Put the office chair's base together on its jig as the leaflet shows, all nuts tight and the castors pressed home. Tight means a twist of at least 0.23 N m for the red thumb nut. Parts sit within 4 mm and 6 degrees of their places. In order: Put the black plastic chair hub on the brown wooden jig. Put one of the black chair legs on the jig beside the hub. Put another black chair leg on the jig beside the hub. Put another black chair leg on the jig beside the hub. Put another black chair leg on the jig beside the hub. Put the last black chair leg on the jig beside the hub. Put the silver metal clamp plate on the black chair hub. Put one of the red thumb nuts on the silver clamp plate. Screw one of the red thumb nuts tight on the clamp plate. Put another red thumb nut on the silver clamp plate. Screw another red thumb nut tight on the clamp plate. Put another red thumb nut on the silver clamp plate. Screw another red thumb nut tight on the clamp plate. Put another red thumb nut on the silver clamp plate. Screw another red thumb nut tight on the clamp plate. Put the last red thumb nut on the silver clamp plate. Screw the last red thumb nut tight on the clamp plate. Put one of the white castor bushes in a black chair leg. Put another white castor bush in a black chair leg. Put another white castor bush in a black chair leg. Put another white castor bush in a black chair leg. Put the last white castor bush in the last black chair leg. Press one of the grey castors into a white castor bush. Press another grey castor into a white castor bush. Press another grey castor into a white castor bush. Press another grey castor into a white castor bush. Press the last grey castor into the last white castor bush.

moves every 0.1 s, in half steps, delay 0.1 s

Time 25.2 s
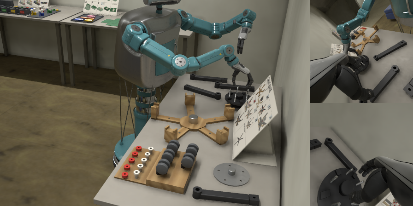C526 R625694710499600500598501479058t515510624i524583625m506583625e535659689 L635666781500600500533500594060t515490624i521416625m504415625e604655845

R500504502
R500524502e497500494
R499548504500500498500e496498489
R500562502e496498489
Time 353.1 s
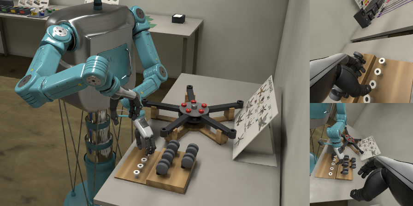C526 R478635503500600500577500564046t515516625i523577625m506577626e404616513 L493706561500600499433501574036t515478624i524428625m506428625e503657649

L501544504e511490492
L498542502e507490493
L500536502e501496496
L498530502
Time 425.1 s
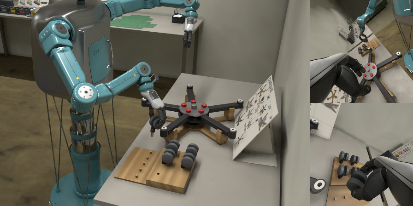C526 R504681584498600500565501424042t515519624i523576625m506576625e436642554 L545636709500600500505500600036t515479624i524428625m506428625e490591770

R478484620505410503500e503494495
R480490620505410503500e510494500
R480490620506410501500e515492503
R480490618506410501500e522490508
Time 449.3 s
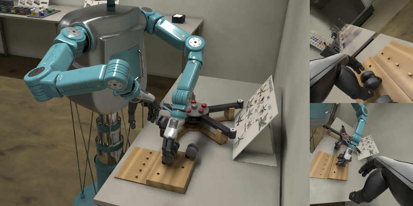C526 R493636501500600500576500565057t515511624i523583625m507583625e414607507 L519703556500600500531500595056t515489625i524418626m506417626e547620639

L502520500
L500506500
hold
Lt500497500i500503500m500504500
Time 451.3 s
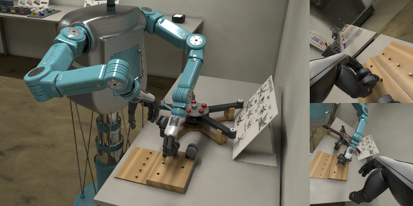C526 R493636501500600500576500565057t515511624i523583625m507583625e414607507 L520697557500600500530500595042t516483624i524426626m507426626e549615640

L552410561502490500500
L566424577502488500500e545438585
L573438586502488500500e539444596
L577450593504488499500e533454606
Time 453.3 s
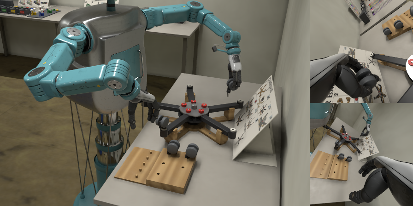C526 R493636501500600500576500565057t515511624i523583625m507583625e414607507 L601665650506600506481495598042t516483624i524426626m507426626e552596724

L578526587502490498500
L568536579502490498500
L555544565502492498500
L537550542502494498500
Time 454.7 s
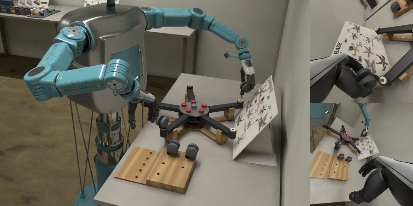C526 R493636501500600500576500565057t515511624i523583625m507583625e414606507 L623680675508599508469494595042t516483624i524426626m507426626e554603719

L496514503498500500500
L498506500
L498504500
L498506500
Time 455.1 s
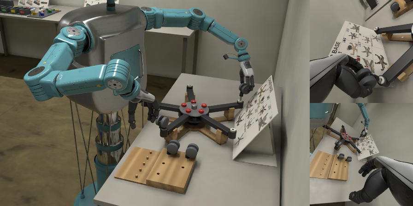C526 R493636501500600500576500565057t515511624i523583625m507583625e414606507 L622682676508599507470496595042t516483624i524426626m507426626e554604719

L500508500
L500508500
hold
hold
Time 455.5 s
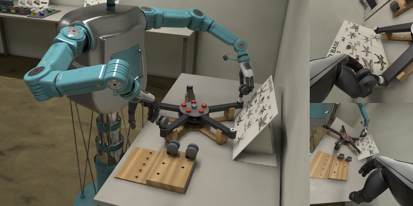C526 R493636501500600500576500565057t515511624i523583625m507583625e414606507 L622684676507599507470496595042t516483624i524426626m507426626e554605719

hold
L502506500
L502514500
L500520500
L500518502
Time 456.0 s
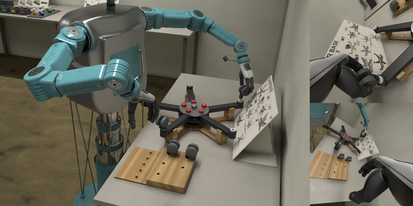C526 R493636501500600500576500565057t515511624i523583625m507583625e414606507 L622686676507599507470496595042t516483624i524426626m507426626e554606718

L500514500
L500510500
L500510500
L500510500
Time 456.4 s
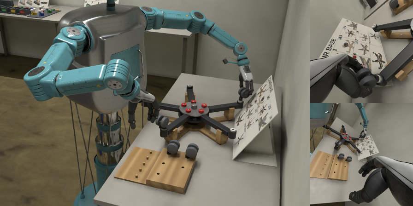C526 R493636501500600500576500565057t515511624i523583625m507583625e414606507 L623689676508599507469496595042t516483624i524426626m507426626e555608717

hold
hold
L498504500
L498500500
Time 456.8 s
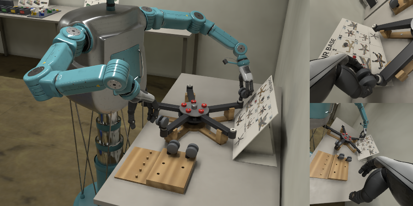C526 R493636501500600500576500565057t515511624i523583625m507583625e414606507 L623689675508599507469496595042t516483624i524426626m507427625e555608717

L498496500
L498492502
hold
hold
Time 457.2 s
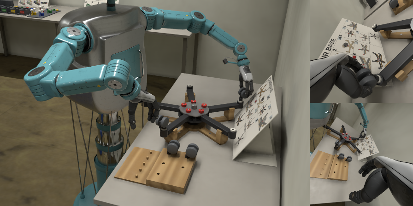C526 R493636501500600500576500565057t515511624i523583625m507583625e414607507 L622689676507599507470495595042t516483624i524426626m507426626e554608717

hold
L500496498
L500500498t501483497i500508498m499509498
Lt500494499i500503499m500503499
Lt500501500i500499500m500499500
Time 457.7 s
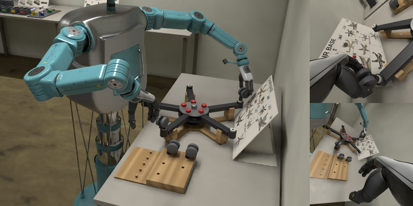C526 R493636501500600500576500565057t515511624i523583625m507583625e414606507 L622689676508599507469496595042t516483624i524426626m506426626e554608717

Lt500501500i500499500m500499500
Lt500501500i500498500m500498500
Lt500501500i500497500m500497500
Lt500504500i500493500m500493500
Lt500506500i500493500m500493500
Lt500504500
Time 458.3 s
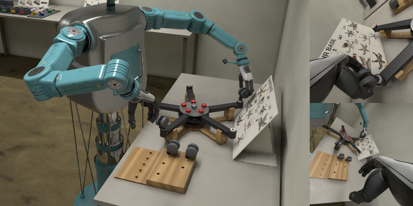C526 R493636501500600500576500565057t515511624i523583625m507583625e414606507 L622689676508599507470496595050t516487624i524422626m507422626e554608717

Lt500501500
Lt500499500
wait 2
L500474500e500480508
L497448494
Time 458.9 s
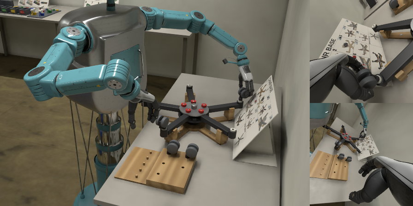C526 R493636501500600500576500565057t515511624i523583625m507583625e414606507 L622688676507599507470496595058t516490624i524417626m507417626e554608717

L477440476500502500500
L452450452500506502500
L430466430498510502500
L417476416498512502500
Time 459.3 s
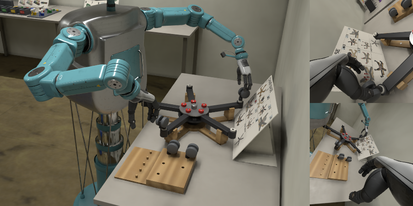C526 R493636501500600500576500565057t515511624i523583625m507583625e414607507 L616677669508599507472496596058t516490624i524417626m507417626e552601722

L409484409499514504500e497482505
L409488406499514504500e505482493
L409494406499516504500e514486479
L411498407499516504500
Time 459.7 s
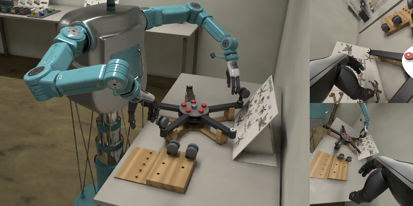C526 R493636501500600500576500565057t515511624i523583625m507583625e414606507 L596674649506600506482496598058t516490624i524417626m507417626e552597724

L411500407499518504500
L409502408499518504500
L411502407498518502500e529492441
L413502409496518503500e530492431
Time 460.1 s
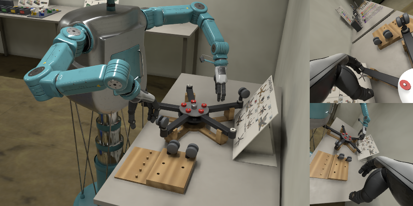C526 R493636501500600500576500565057t515511624i523583625m507583625e414607507 L577674630505600505495496600058t516490624i524417626m507417626e556596716

L415504408497518505500e528496423
L415508406497518505500e526500414
L415514406498518502500
L413514407498518502500
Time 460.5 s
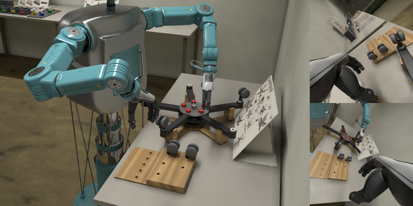C526 R493636501500600500576500565057t515511624i523583625m507583625e414607507 L559675610503600503508497600058t516490624i524417626m507417626e562595700

L411516409498516502500
L410518411496516503500
L414524413496514503500e495528401
L419528416496514503500
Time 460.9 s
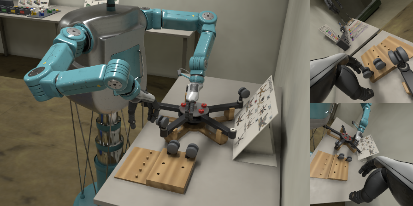C526 R493636501500600500576500565057t515511624i523583625m507583625e414607507 L540679591501600502520498598058t516490624i524417626m507417626e564599679

L430534424498512502500
L441540438498510500500
L460548461498506500500
L479552477498504500500
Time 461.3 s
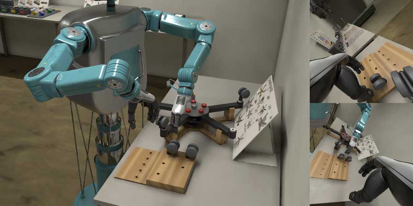C526 R493636500500600500576500565057t515511624i523583625m507583625e414607507 L526687576500600501528499596058t516490624i524417626m507417626e561607660

L494534491
L500512498
hold
L500500500
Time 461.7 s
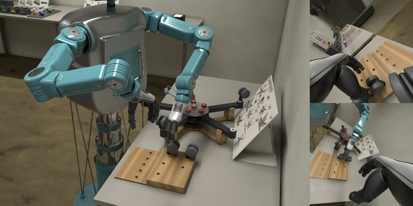C526 R493636501500600500576500565057t515511624i523583625m507583625e414607507 L524693574500600500529500596058t516490624i524417626m507417626e558612656

L500504500
L502522500500502500500
L504542497
L502554498500502500500
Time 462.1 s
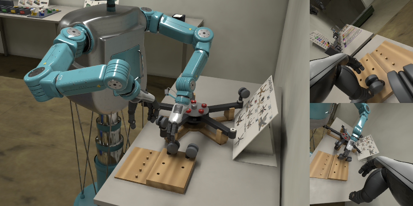C526 R493636501500600500576500565057t515511624i523583625m507583625e414607507 L525696574500600500530500595058t516490624i524417626m507417626e558613656

L500554498e486528489
L500546498e488520488
L500536498e488520492
L500522500
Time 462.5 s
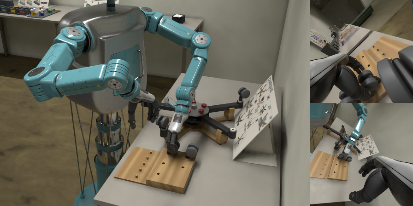C526 R493636501500600500576500565057t515511624i523583625m507583625e414607507 L525706573500600500531500595058t516490624i524417626m507417626e555619653

L502506500
hold
Lt500497500i500503500m500504500
Lt500495500i500505500m500506500
Lm500506499
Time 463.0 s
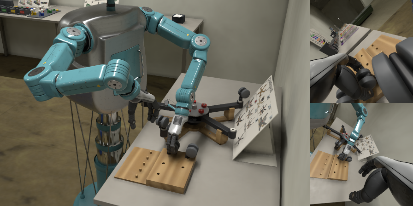C526 R493636501500600500576500565057t515511624i523583625m507583625e414607507 L525708573500600500531500595057t516489624i524417626m507418626e554621653

Lt499495500i500505500m500506499
Lt499496500i500505500m500506500
Lt500496500i500505500
Lt500501500i500506500m500499500
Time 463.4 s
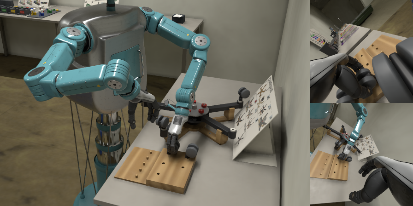C526 R493636501500600500576500565057t515511624i523583625m507583625e414607507 L525708573500600500531500595045t515484625i524424626m507425625e554621653

Lt500496500i500502500m500502499
Lt501487498i499505499m500506498
Lt501479496i499508498m499510497
Lt501478495i499510498m499511497
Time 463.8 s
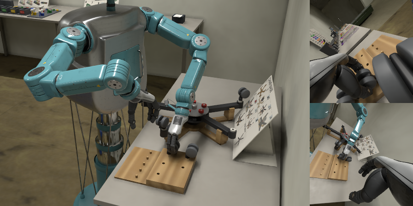C526 R493636501500600500576500565057t515511624i523583625m507583625e414607507 L525708573500600500531500595043t515484625i524426626m507426625e554621653

L500494500t501478496i499512498m499512497
L500470500
L505444505m500512497
L522436528500492500500t502478495
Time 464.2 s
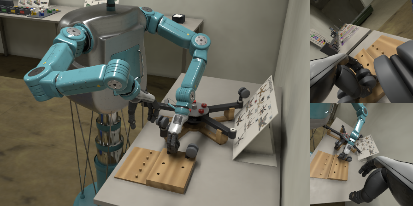C526 R493636501500600500576500565057t515511624i523583625m507583625e414607507 L525707573500600500531500595041t515483624i524426626m506426625e555620653

L541440553500482500500
L560448578502468502500
L573456592504458501500e524480616
L580462601504452499500e513482622
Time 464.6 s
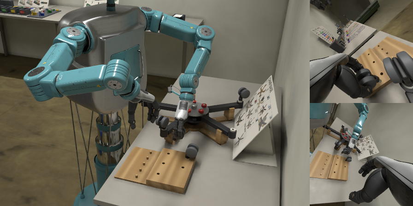C526 R493636501500600500576500565057t515511624i523583625m507583625e414607507 L533693584500600500518500598041t515483624i524427626m507427625e561614668

L583466602504448499500e503484622
L581470603504444499500e492486616
L579474603506442499500e484484607
L579474603506442497500e478482598
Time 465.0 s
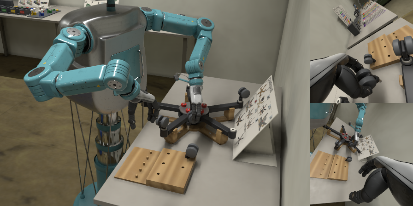C526 R493636501500600500576500565057t515511624i523583625m507583625e414607507 L550686605500600502480498598041t515483624i524427626m507427625e562610694

L579476603506444497500e473482593
L581476603506444497500e469480583
L578478599504446497500e469478571
L573480594504454497500
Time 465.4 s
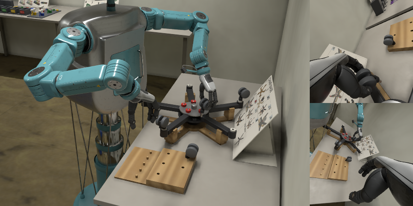C526 R493636501500600500576500565057t515511624i523583625m507583625e414607507 L567680627500600506442495581041t515483624i524427626m507427625e557606714

L568482589504460497500
L564484577504468497500
L553490565504476497500
L531496537502486498500
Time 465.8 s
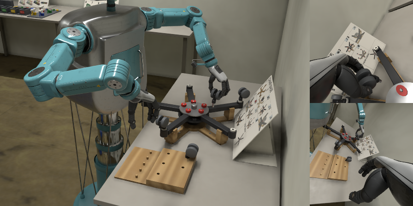C526 R493636501500600500576500565057t515511624i523583625m507583625e414607507 L581676646499600507420495560041t515483624i524427626m507427625e550603726

hold
L502500500
hold
B499500501
B499500507
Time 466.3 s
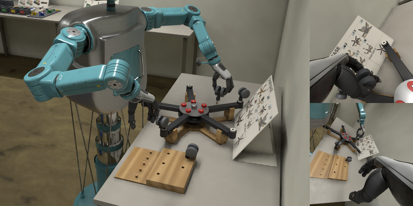C526 R493636501500600500576500565057t515511624i523583625m507583625e414607507 L586676651500600508417496555041t515483624i524427626m507427625e548602728

B500500519
B501500533
B500500546
B500499556
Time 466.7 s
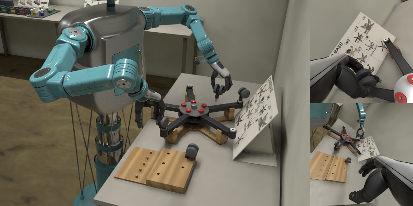C526 R501636503500600500572500569057t515511624i523583625m507583625e422607506 L585676658500600508414496550041t515483624i524427626m507427625e543602733

B500499564
B500499570
L500500500 B500500573
B500500573
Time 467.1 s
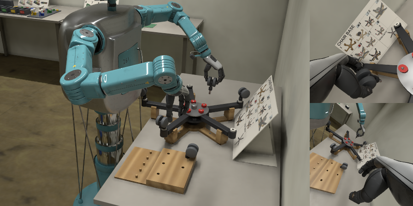C526 R525636516500600500557500582057t515511624i523583625m507583625e447607503 L578676684498600508406496533041t515483624i524427626m507427625e523602750

B500500571
B500499565
B500499557
L500500498500500502500 B500499547
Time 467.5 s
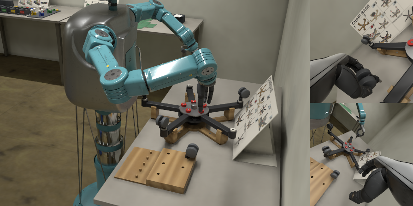C526 R550636536500600500538500592057t515511624i523583625m507583625e476607507 L565676712497600507401496512041t515483624i524427626m507427625e497602764

B500500536
B500500522
B500500509
hold
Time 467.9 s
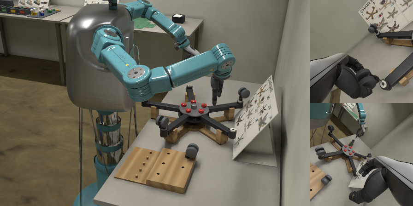C526 R560636549500600500528500596057t515511624i523583625m507583625e491607511 L555676725495600506400495501041t515483624i524427626m507427625e482602769

hold
hold
hold
L498520500503500495500
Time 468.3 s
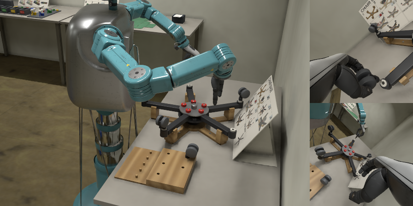C526 R561636549500600500527500596057t515511624i523583625m507583625e491607511 L555676725495600507400495500041t515483624i524427626m507427625e482602769

L496536501504498489500
L496528499
L498510500
L500500500
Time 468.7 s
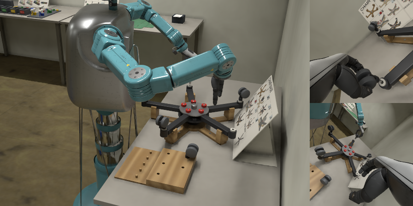C526 R561636549500600500527500596057t515511624i523583625m507583625e491607511 L555681725499600508400500499041t515483624i524427626m507427625e482604769

hold
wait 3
L498504500
L498510500502500500500
L498510500
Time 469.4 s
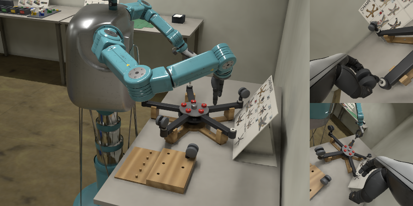C526 R561636549500600500527500596057t515511624i523583625m507583625e491607511 L555681725500600508400500499041t515483624i524427626m507427625e482604769

L500506500
L502504500
L500504498
L500506500
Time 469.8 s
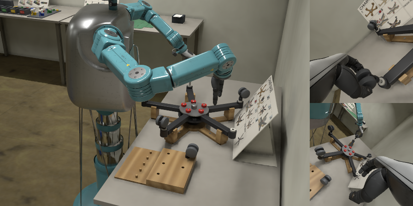C526 R561636549500600500527500596057t515511624i523583625m507583625e491607511 L555683725500600509400500499041t515483624i524427626m507427625e483605768

L500508500
L500506500
hold
L500500500
